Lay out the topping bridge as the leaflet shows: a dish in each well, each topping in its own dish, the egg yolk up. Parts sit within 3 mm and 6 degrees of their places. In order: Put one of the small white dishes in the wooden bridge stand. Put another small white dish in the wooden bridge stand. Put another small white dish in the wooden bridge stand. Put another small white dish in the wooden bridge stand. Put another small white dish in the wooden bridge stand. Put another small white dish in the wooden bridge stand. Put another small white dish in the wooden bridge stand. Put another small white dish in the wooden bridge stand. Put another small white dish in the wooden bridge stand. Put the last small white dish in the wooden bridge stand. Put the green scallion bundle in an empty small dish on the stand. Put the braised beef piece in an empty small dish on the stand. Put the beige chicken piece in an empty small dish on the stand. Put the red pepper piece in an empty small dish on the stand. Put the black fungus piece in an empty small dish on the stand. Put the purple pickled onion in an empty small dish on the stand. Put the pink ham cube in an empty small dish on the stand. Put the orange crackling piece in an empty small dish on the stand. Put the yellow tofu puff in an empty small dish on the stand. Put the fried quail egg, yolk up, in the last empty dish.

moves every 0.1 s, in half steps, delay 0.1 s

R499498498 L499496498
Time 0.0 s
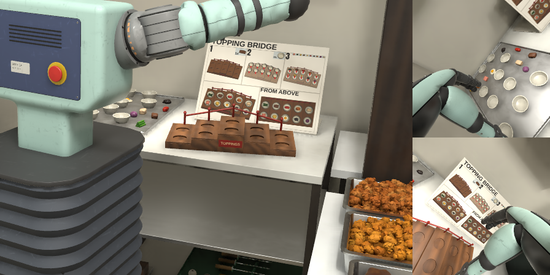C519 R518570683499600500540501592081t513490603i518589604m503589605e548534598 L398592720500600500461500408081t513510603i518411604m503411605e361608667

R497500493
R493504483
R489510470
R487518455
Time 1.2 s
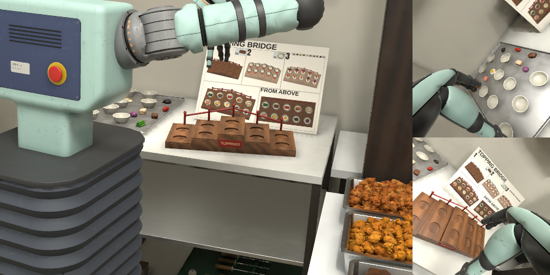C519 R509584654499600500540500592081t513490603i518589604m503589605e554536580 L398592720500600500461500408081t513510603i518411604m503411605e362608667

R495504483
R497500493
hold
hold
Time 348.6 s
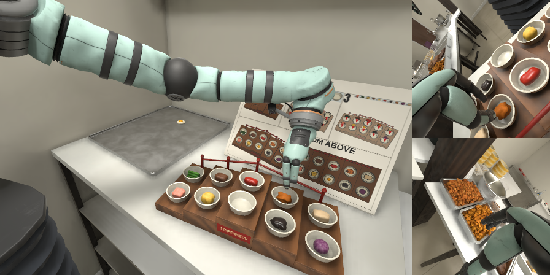C528 R473527209499600501596501471081t513490603i518589604m503589605e406478156 L546571339505600498542499591009t513476604i513445605m505464562e485526371

L465468567499470501500
L461472571499468501500
L462474570499468501500
L462478567499466501500
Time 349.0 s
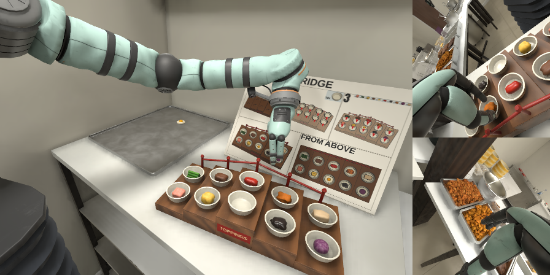C528 R473527209499600501596501471081t513490603i518589604m503589605e405478156 L539565352505600499523500597009t513476604i513445605m505464562e474526387

L464482563500466503500
L465486561500468503500e442494547
L465488561499468501500
L465490561499466501500
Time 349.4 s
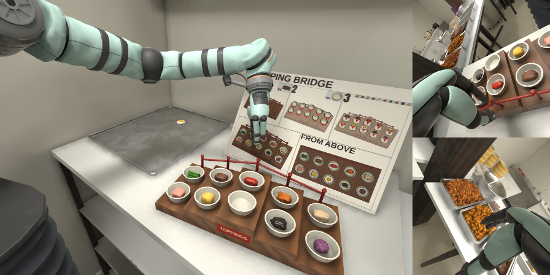C528 R473527209499600501596501471081t513490603i518589604m503589605e406479156 L531561367504600500497500600009t513476604i513445605m505464562e460524400

L464492560501466501500
L465496558501468501500
L465498555499468501500
L465498555499466501500
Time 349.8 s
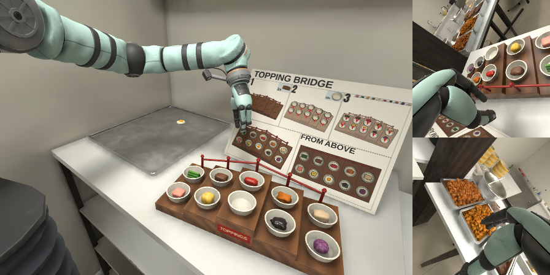C528 R473527209499600501596501471081t513490603i518589604m503589605e406479156 L524560380503600501471500596009t513476604i513445605m505464562e446522409

L467498557501466501500
L468496555501468501500
L468496555500468500500
L467498557500466500500e448504508
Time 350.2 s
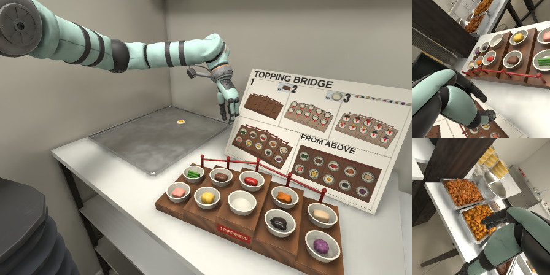C528 R473527209499600501596501471081t513490603i518589604m503589605e406479156 L517560393502600502447500585009t513476604i513445605m505464562e433520414

L465498555499466501500
L467498554499466501500
L467498554501468501500
L467498557501468501500
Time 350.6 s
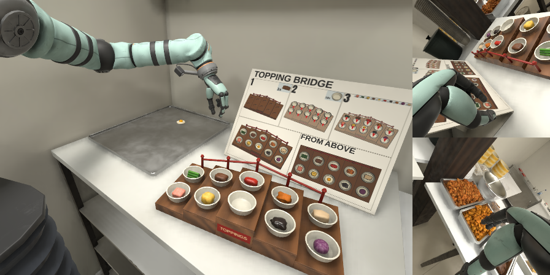C528 R473527209499600501596501471081t513490603i518589604m503589605e406479156 L510560406502600501426501568009t513476604i513445605m505464562e422520415

L465500558500466500500
L464502557500466500500
L462504558500468500500
L464506560501468501500
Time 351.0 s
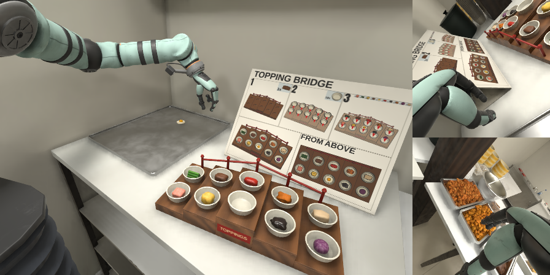C528 R473527209499600501596501471081t513490603i518589604m503589605e406479156 L502561419501600501412501547009t513476604i513445605m505464562e412520415

L462512561501466501500
L462516561500466500500
L461518563500466500500
L458520565500466500500
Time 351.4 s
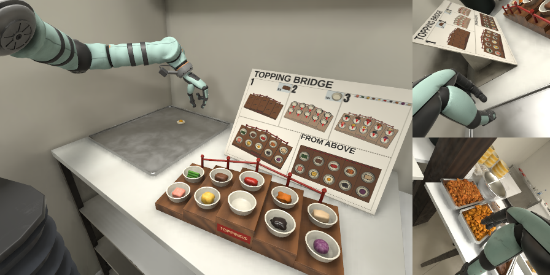C528 R473527209499600501596501471081t513490603i518589604m503589605e406479156 L494564433501600501403500522009t513476604i513445605m505464562e404521414

L458524565500468500500
L457530564500466500500
L454536564501466501500
L453540566501468501500
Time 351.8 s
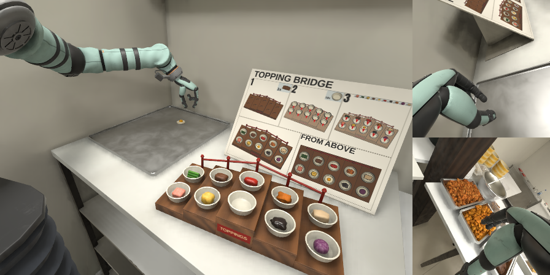C528 R473527209499600501596501471081t513490603i518589604m503589605e406479156 L485571448500600499400500496009t513476604i513445605m505464562e399523412

L455540560500470500500
L465538544500478500500
L478532529503486500500
L490522513
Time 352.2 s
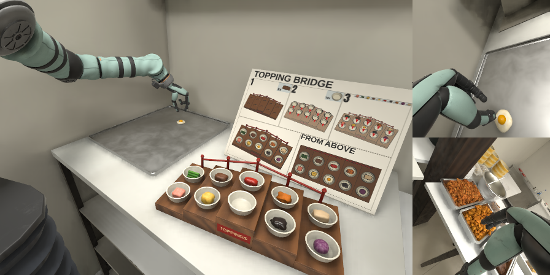C528 R473527210499600501596501471081t513490603i518589604m503589605e406479156 L475580461500600499403500475009t513476604i513445605m505464562e398527410

L497512503501498501500
L501504499
L500498497
hold
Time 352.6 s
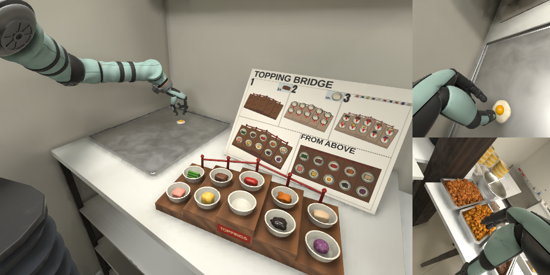C528 R473527209499600501596501471081t513490603i518589604m503589605e406479156 L474584463500600500404500472009t513476604i513445605m505464562e399529410

L499496499
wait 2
L501496499
L503496497
L500496497
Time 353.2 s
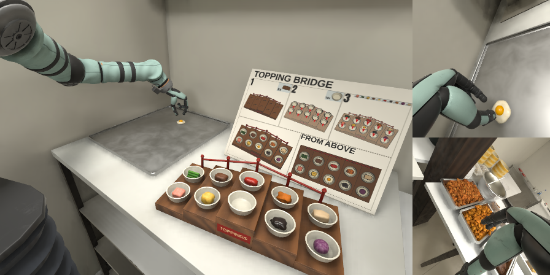C528 R473527209499600501596501471081t513490603i518589604m503589605e406479156 L474584463500600500404500472009t513476604i513445605m505464562e399529410

hold
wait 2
Lt500504501i499495501
Lt500514502i499484502
Lt500526501i500476501
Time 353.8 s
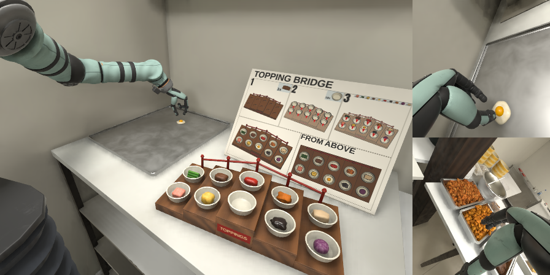C528 R473527209499600501596501471081t513490603i518589604m503589605e406479156 L474584463500600500404500472010t513476605i513444605m505464562e399529410

Lt500530498i500475498
Lt500523497i500480497
Li500488497
hold
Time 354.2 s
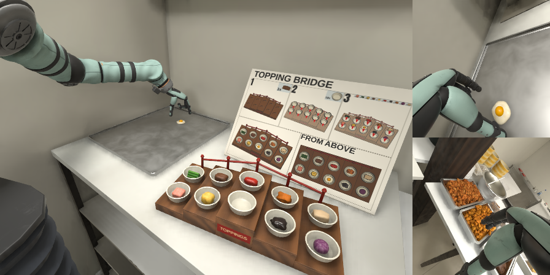C528 R473527209499600501596501471081t513490603i518589604m503589605e406479156 L474584463500600500404500472053t513506605i512416605m505464562e399529410

hold
hold
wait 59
L499500499t500491500i500509500
L499504499t500488497i500515493
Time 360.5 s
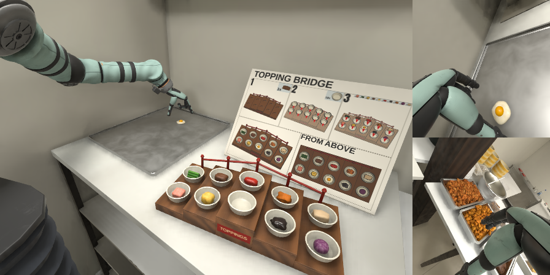C528 R473527209499600501596501471081t513490603i518589604m503589605e406479156 L474584463500600500404500472061t513511603i512411604m505464562e399529410

L499510499t500485491i500516489
L500514497t500487488i500510489
L500516497t500495498i500502500m500500499
L497514497t500500497i500500498m499500500
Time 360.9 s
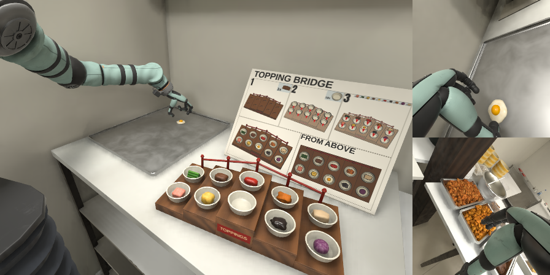C528 R473527209499600501596501471081t513490603i518589604m503589605e406479156 L474588463500600500404500472033t513493595i512430594m505464562e400531409

L497512497t500498496i500501497m500500501
L499508499t500498498i501502498m500500499
L500504500t500500499i500501498m501500500
Lt500500499i500499500
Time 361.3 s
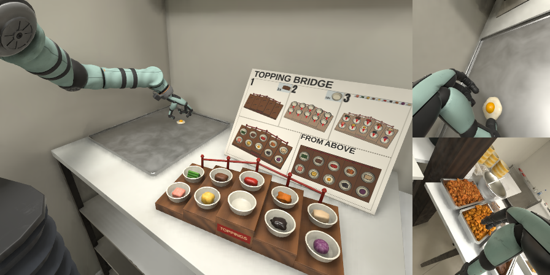C528 R473527209499600501596501471081t513490603i518589604m503589605e406479156 L474591463500600500404500472032t513491593i513430593m505463562e401532408

L499498499t500497498i500502499m500500499
Lt500499498i500500499m499500500
Lt500498500i500502500
Lt500497500i501504499m500500498
Lt500501500i500499500m500500501
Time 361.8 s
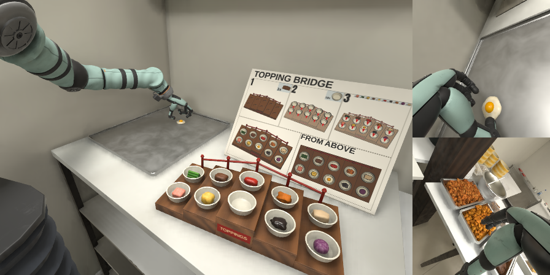C528 R473527209499600501596501471081t513490603i518589604m503589605e406479156 L474591463500600500404500472029t513490591i513432592m505464562e401533408

L499502499t500501499i500498500
L499508499
L499512499
L499514499
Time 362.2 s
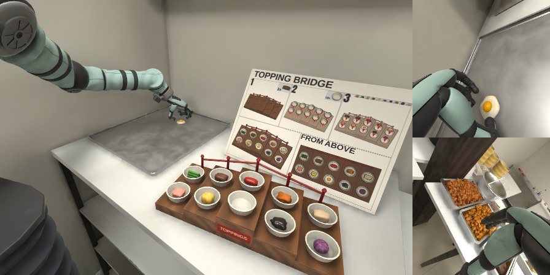C528 R473527209499600501596501471081t513490603i518589604m503589605e406479156 L474593463500600500404500472030t513490591i513431592m505464563e402534408

L499512499
L499510499
L499506499
hold
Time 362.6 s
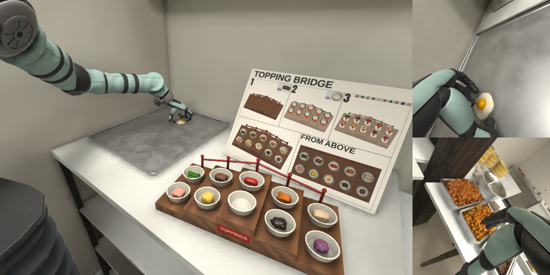C528 R473527209499600501596501471081t513490603i518589604m503589605e406479156 L474596463500600500404500472030t513490591i513431592m505464563e403535407

L499498499
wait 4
Lt500495500i500505500
hold
Li501505500
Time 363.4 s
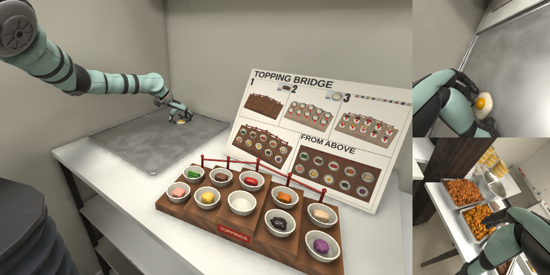C528 R473527209499600501596501471081t513490603i518589604m503589605e406479156 L474597463500600500404500472027t513488591i513433591m505464563e403536407

Lt501497500i501505500
Lt501497500i501505500
Li500505500
Lt500501500i499500500
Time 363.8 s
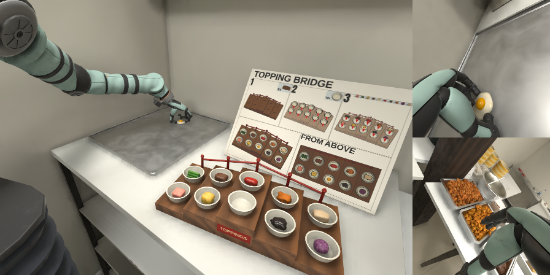C528 R473527209499600501596501471081t513490603i518589604m503589605e406479156 L474597463500600500404500472020t514484591i514439592m505464563e403536407

Lt499501499i500502499m500500499
Lt500498499i501503499m500500497
hold
Lt500496499i500504499m500500497
Lm500500497
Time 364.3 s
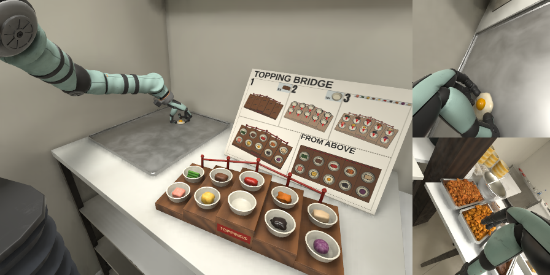C528 R473527209499600501596501471081t513490603i518589604m503589605e406479156 L474597463500600500404500472020t514484590i514440591m505464560e403536407

Li500505499
Lm501500497
hold
hold
L500496500m500499498
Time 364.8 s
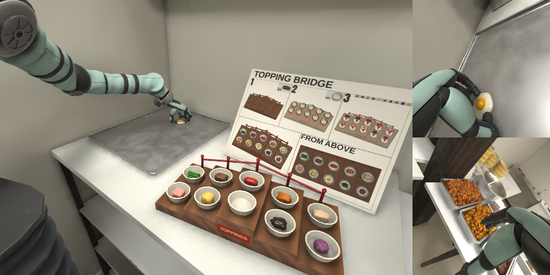C528 R473527209499600501596501471081t513490603i518589604m503589605e406479156 L474597463500600500404500472019t513483590i514440591m506463556e403536407

L500494500
L499494499
L499492499
L499492499
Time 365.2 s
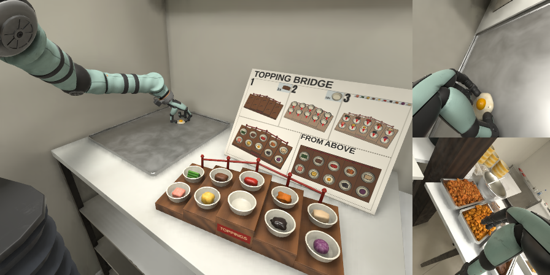C528 R473527209499600501596501471081t513490603i518589604m503589605e406479156 L474596463500600500404500472019t513483590i514440591m506462554e403535407

L499490499
L499488499
L499486499
L500486500
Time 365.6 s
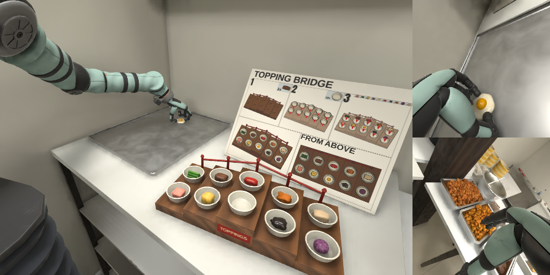C528 R473527209499600501596501471081t513490603i518589604m503589605e406479156 L474595463500600500404500472019t513483590i514440591m506462554e402535407

L501488499
hold
hold
hold
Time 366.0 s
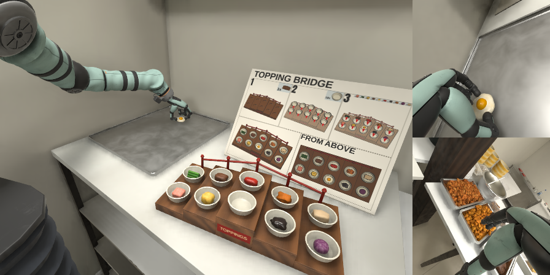C528 R473527209499600501596501471081t513490603i518589604m503589605e406479156 L474593463500600500404500472019t513483590i514440591m506462554e402534408

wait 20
L499488499
L499480499
L503474491
L510468482499502499500
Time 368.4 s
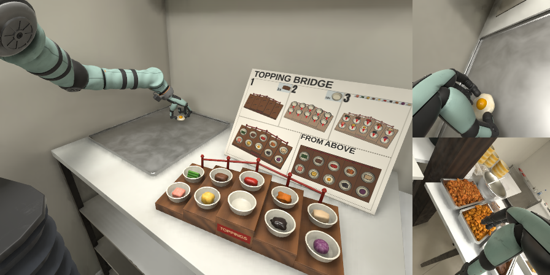C528 R473527210499600501596501471081t513490603i518589604m503589605e406479156 L474591463500600500404500472019t513483590i514440591m506462554e401533408

L522460469499506499500
L531454457499506499500e493488504
L535454450497506500500
L536458449497508500500
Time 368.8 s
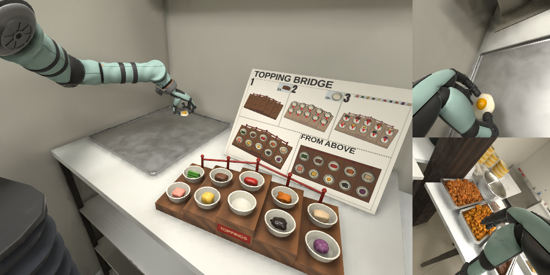C528 R473526209499600501596501471081t513490603i518589604m503589605e406478156 L480582455500600499403500475019t513483590i514440591m506462554e399530409

L536462446496508499500
L536464443496508499500
L535466442496510499500
L535466442496510499500
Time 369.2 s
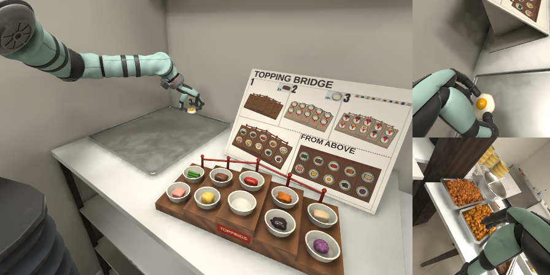C528 R473527209499600501596501471081t513490603i518589604m503589605e406478156 L489575443500600497402500481019t513483590i514440591m506462554e399526411

L535468442496508499500
L535472439496510499500
L532476436497510500500
L530478435497510500500
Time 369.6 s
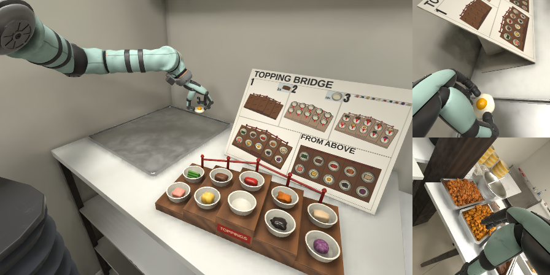C528 R473527209499600501596501471081t513490603i518589604m503589605e406478156 L497569429500600495401500488019t513483590i514440591m506462554e402523413

L529482433496510499500
L529484433496510499500
L528488432496510499500
L526492430496512499500
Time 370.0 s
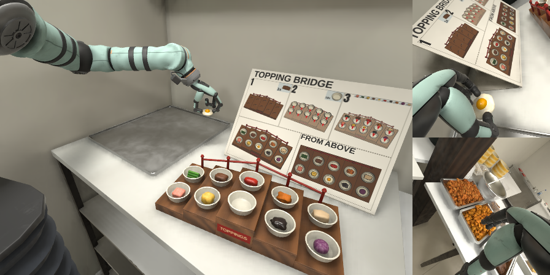C528 R473527209499600501596501471081t513490603i518589604m503589605e406478156 L504566414500600492400500496019t513483590i514440591m506462554e407521414

L523494430494512500500e528510500
L522496429494510500500
L519496429496510499500
L518496428497512500500
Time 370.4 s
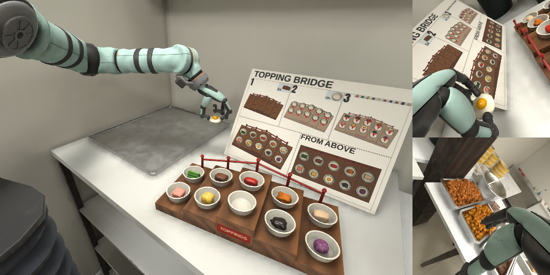C528 R473527209499600501596501471081t513490603i518589604m503589605e406479156 L510565399499599489400500504019t513483590i514440591m506462554e413523415

L518496428496512501500
L516496429494512500500
L516496429496512499500
L515494428496512499500
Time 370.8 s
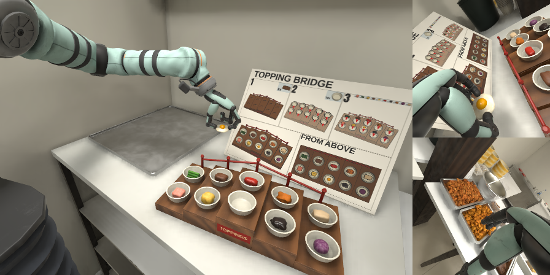C528 R473527209499600501596501471081t513490603i518589604m503589605e406479156 L514565382498599487401500513019t513483590i514440591m506462554e421523414

L512494428494512500500e538512490
L511496426494514500500
L508498426496514501500
L508500426496512501500
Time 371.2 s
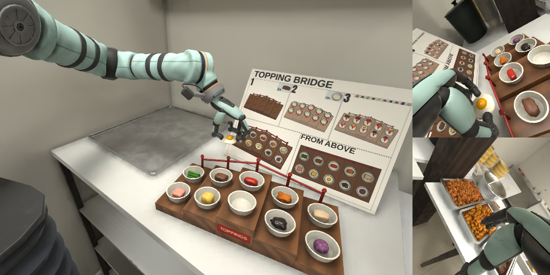C528 R473527209499600501596501471081t513490603i518589604m503589605e406478156 L517565366496599484403500523019t513483590i514440591m506462554e430525412

L508502426494512500500
L506506425494512500500e538530476
L505508426496512501500
L504510428496512501500
